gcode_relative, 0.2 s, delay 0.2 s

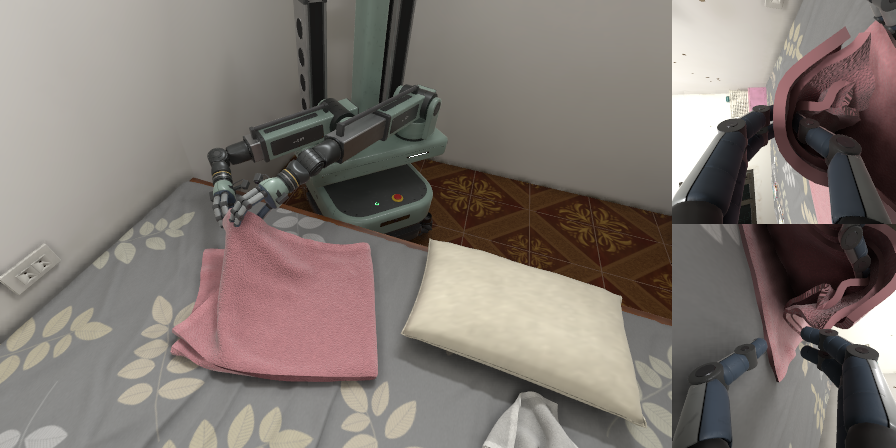R 330 -628 55, 95 -10 -29, 25 -29 92, 36, tips 0 -27 145, 12 26 147, -12 26 146. L 438 -602 167, 33 -91 -26, -8 24 -97, 3, tips 0 14 147, 12 -6 148, -12 -8 148. Camera 1067 -612 775, -63 28 -73, 39 92 1

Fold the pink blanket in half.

T1 G91 G1 X0.0 Y0.0 Z0.0 A0.0 B0.0 C0.0 S36.1
T2 G91 G1 X0.0 Y0.0 Z0.0 A0.0 B0.0 C0.0 S0.0
